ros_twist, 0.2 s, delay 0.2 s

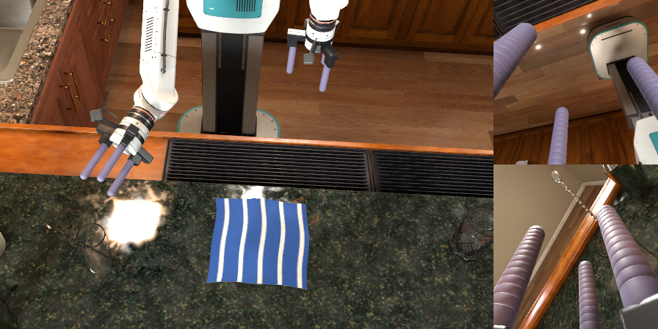R 924 -257 255, 90 -40 -19, -42 -90 -7, 63. L 546 225 262, 0 1 -100, -11 -99 -1, 102. Camera 1596 33 1218, -61 2 -79, -3 100 5

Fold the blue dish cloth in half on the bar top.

right_twist: {linear: {x: -0.056, y: 0.153, z: -0.114}, angular: {x: 0.34, y: 0.63, z: 0.00}}
right_gripper: {position: 0.063}
left_twist: {linear: {x: 0.150, y: -0.005, z: -0.118}, angular: {x: 0.02, y: -0.01, z: -0.54}}
left_gripper: {position: 0.087}
